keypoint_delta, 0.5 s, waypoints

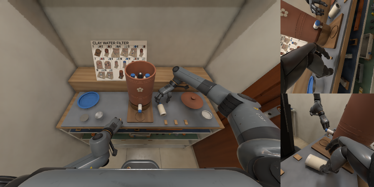R 169 579 405, -9 93 -36, -97 -16 -18, 59, tips 16 9 124, 27 85 125, 6 85 125, -13 40 66. L -165 623 238, -30 89 34, -58 11 -81, 20, tips 17 -21 124, 26 -72 125, 6 -44 74, -13 -40 66. Base. Head 0 50. Camera 686, 0 77 64, 100 0 0

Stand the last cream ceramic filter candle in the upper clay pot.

R495563498505501502497499500t500500500i500499500m500500500r500500500 L500500500497501496503500504t500501500i500499500m500500500r500499499 B500500500 E501500
